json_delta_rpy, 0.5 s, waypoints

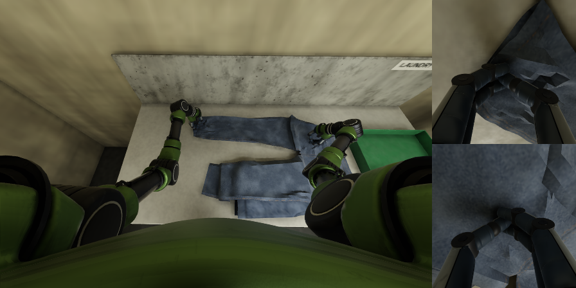R 529 -604 17, 0 0 -100, -75 -66 0, 0, tips 0 1 142, 12 0 145, -12 2 145. L 644 129 16, 0 0 -100, 56 -83 0, 0, tips 0 1 142, 12 -1 144, -12 -1 144. Base. Head 0 63. Camera 96 -2 826, 45 0 -89, 0 -100 0

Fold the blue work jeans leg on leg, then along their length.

{"right": {"position": {"x": -0.4, "y": 0.8, "z": -3.1}, "rotation": {"roll": 0.1, "pitch": 0.1, "yaw": 0.0}, "thumb": {"thumb_x": 0.0, "thumb_y": 17.6, "thumb_z": -10.8}, "index": {"index_x": 0.0, "index_y": -15.8, "index_z": -8.6}, "middle": {"middle_x": 0.0, "middle_y": -14.2, "middle_z": -7.5}}, "left": {"position": {"x": -6.0, "y": 34.2, "z": -1.7}, "rotation": {"roll": 0.0, "pitch": 0.0, "yaw": -5.4}, "thumb": {"thumb_x": 0.0, "thumb_y": -17.6, "thumb_z": -10.8}, "index": {"index_x": 0.0, "index_y": 14.5, "index_z": -8.3}, "middle": {"middle_x": 0.0, "middle_y": 14.5, "middle_z": -8.3}}, "base": {"forward": -0.1, "left": 0.0, "turn_left": 0.0}}
